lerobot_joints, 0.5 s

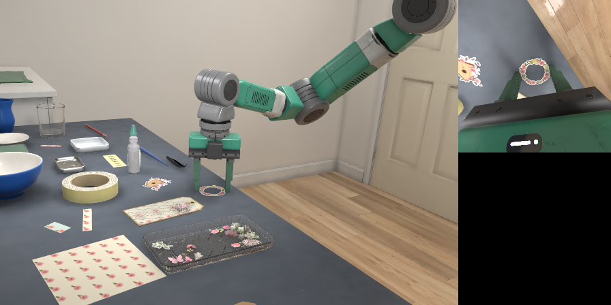R joints 68 43 -77 99 44 -105 137, 459 -135 12, 0 0 -100, -88 47 0, 58. Torso joints 181. Base. Camera 922 644 378, -52 -80 -30, -85 53 6
{"j1.pos": 68.0, "j2.pos": 43.4, "j3.pos": -77.2, "j4.pos": 98.6, "j5.pos": 44.0, "j6.pos": -105.1, "j7.pos": 136.8, "grip.pos": 52, "t1.pos": 181.1, "forward.pos": 0.0, "left.pos": 0.0, "turn_left.pos": 0.0}

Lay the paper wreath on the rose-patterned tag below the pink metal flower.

{"j1.pos": 65.2, "j2.pos": 44.8, "j3.pos": -74.2, "j4.pos": 98.5, "j5.pos": 45.1, "j6.pos": -107.1, "j7.pos": 139.1, "grip.pos": 51, "t1.pos": 181.1, "forward.pos": 0.0, "left.pos": 0.2, "turn_left.pos": 0.0}
